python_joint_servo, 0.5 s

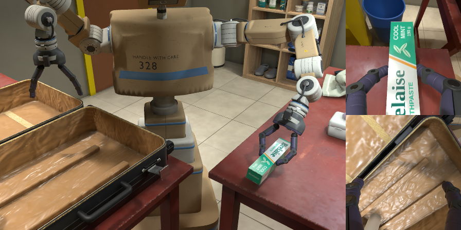R joints 161 35 -141 100 -80 47 46, 370 -360 237, 0 0 -100, 0 100 0, 126, tips 0 -74 146, 0 74 147. L joints 117 47 -133 81 -20 29 -170, 573 286 82, 40 -56 -73, -69 -70 16, 38, tips 0 26 146, 0 -29 146. Torso joints 344. Camera 1359 -72 689, -87 7 -49, 9 100 -1
right.servo_j([2.804, 0.610, -2.458, 1.753, -1.388, 0.828, 0.801])
right.gripper.move(0.126)
right.move_thumb(0.000, -0.074, 0.146)
right.move_index(0.000, 0.074, 0.147)
left.servo_j([2.041, 0.827, -2.319, 1.408, -0.351, 0.505, -2.968])
left.gripper.move(0.038)
left.move_thumb(0.000, 0.026, 0.146)
left.move_index(0.000, -0.029, 0.146)
torso.move(0.344)

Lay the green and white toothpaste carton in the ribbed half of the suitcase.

right.servo_j([2.802, 0.611, -2.457, 1.755, -1.386, 0.826, 0.803])
left.servo_j([2.081, 0.780, -2.209, 1.499, -0.458, 0.418, -2.883])
left.gripper.move(0.023)
left.move_thumb(0.000, 0.010, 0.141)
left.move_index(0.000, -0.005, 0.138)
